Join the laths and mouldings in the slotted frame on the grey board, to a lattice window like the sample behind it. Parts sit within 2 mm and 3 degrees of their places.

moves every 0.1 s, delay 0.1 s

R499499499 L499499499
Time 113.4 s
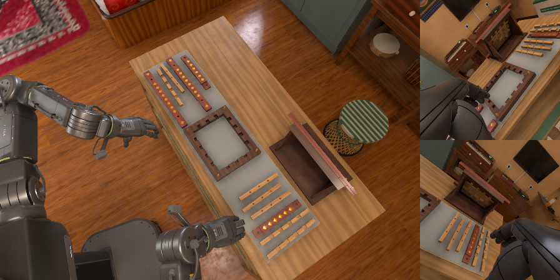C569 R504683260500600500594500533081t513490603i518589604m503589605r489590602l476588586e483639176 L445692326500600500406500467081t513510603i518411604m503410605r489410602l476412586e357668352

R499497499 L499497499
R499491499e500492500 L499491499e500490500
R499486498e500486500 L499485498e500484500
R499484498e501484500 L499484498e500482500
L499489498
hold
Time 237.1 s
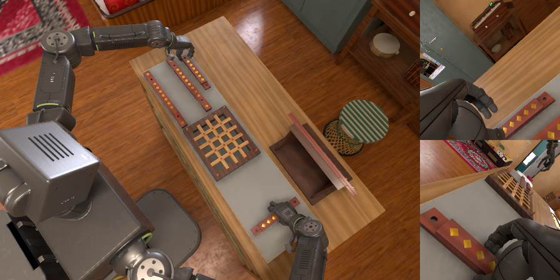C569 R559754274500600501444500583040t512513605i520565605m505565605r492534555l482533550e535673205 L474721427500600500417500444022t512478605i519443605m505444605r492466555l483467550e385664389

hold
Rt501506500i499498500m499498500
Rt500507500i500496500m499496499
Rt500507500m499496499
Rt500507500i500496500m499496499
Rt500508499i500496499m499496499
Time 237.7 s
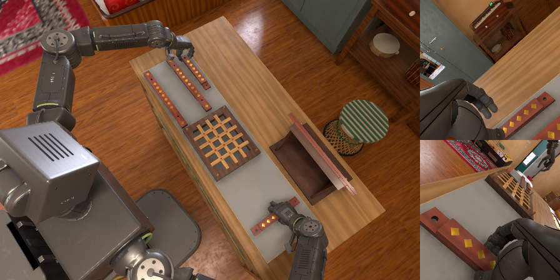C569 R559754274500600501444500583030t512519605i520562605m504562604r492534555l482533550e535673205 L474721427500600500417500444022t512478605i519443605m505444605r492466555l483467550e385664389

Rt500508499i499496499
Rt499508499i499496499m499496499
hold
Rt500508499
hold
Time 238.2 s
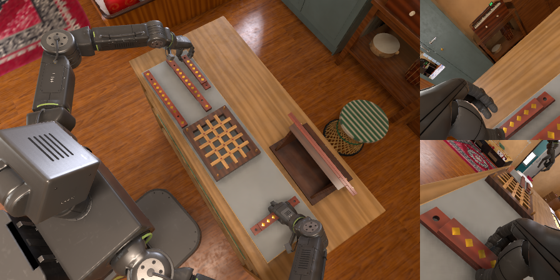C569 R559754274500600501444500583027t512521605i519560605m502560604r492534555l482533550e535673205 L474721427500600500417500444022t512478605i519443605m505444605r492466555l483467550e385664389

hold
R500488499
R499475500
R494457506
R487448516499501500500e499480493
R476456534e504483506
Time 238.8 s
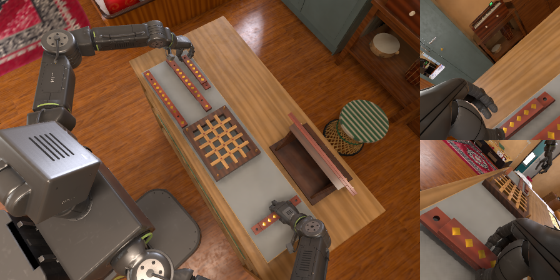C569 R558748274500600501444500583026t512522605i519561605m502560604r492534555l482533550e534670203 L474721427500600500417500444022t512478605i519443605m505444605r492466555l483467550e385664389

R467471551e510488522
R460486564e514495536
R456493569e515496544
R453497568501501500500e514498550
R451498566e512495554
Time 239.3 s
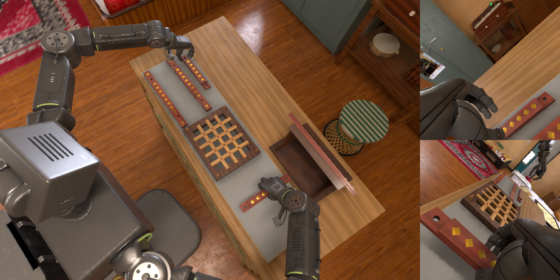C569 R546736295500600499445501583026t512522605i519561605m502560604r492534555l482533550e538665212 L474721427500600500417500444022t512478605i519443605m505444605r492466555l483467550e385664389

R453501562
R458505557501501500500
R468511544
R478516529
R488513514
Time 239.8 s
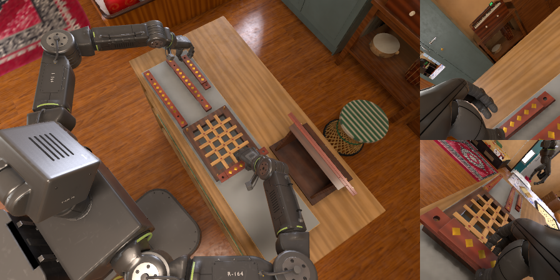C569 R528737320501600499446501584026t512522605i519561605m502560604r492534555l482533550e541664234 L474721428500600500417500444022t512478605i519443605m505444605r492466555l483467550e384664389

hold
hold
R499500499
hold
hold
